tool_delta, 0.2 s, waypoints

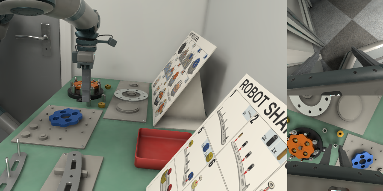R -174 333 844, 0 100 0, 13 0 -99, 26. L -389 920 1063, 44 89 -12, -25 -1 -97, 128. Camera 1218, 3 35 94, 100 -8 0

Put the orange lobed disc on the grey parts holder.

R500500468 L500500500500500500500
